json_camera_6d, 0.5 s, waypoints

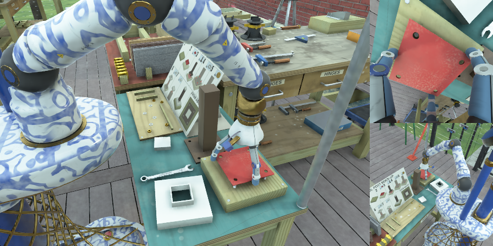R 167 113 738, 1 82 58, -31 -55 78, 142, tips 0 -79 147, 71 41 146, -71 41 146. Base. Camera 1349, -2 -82 -57
{"arm": {"position": [0.167, 0.113, 0.738], "rotation": [-0.951, 0.185, -0.249, -0.310, -0.547, 0.778], "gripper": 0.142, "thumb": [0.000, -0.079, 0.147], "index": [0.071, 0.041, 0.146], "middle": [-0.071, 0.041, 0.146]}, "base": [0.000, 0.000, 0.000]}

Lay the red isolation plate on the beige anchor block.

{"arm": {"position": [0.167, 0.120, 0.740], "rotation": [-0.951, 0.187, -0.246, -0.309, -0.544, 0.780], "gripper": 0.131, "thumb": [0.000, -0.073, 0.148], "index": [0.057, 0.036, 0.150], "middle": [-0.057, 0.036, 0.150]}, "base": [0.000, 0.001, 0.000]}
